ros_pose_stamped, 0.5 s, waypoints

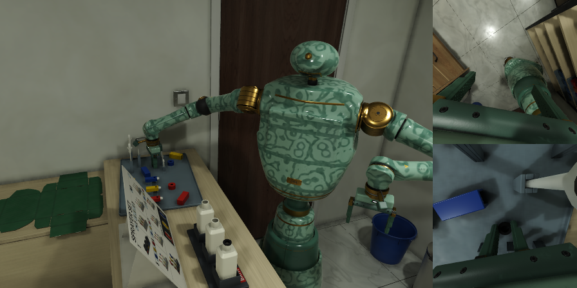R 85 -738 871, 0 0 -100, -63 -78 0, 24. L 269 282 991, 0 0 -100, 0 -100 0, 110. Base. Camera 1286 196 1694, -82 -39 -42, -44 90 1
right_pose: {position: {x: 0.0848, y: -0.7381, z: 0.8706}, orientation: {x: 0.943, y: -0.333, z: 0.001, w: 0.000}}
right_gripper: {position: 0.0238}
left_pose: {position: {x: 0.2693, y: 0.2820, z: 0.9914}, orientation: {x: -1.000, y: 0.000, z: 0.000, w: 0.000}}
left_gripper: {position: 0.1100}
base: {forward: 0.0000, left: 0.0000, turn_left: 0.000}

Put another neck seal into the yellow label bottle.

right_pose: {position: {x: 0.0847, y: -0.7385, z: 0.8901}, orientation: {x: 0.943, y: -0.333, z: 0.002, w: 0.001}}
right_gripper: {position: 0.0000}
left_pose: {position: {x: 0.2696, y: 0.2822, z: 0.9913}, orientation: {x: -1.000, y: 0.000, z: 0.000, w: 0.000}}
base: {forward: 0.0000, left: -0.0001, turn_left: 0.000}
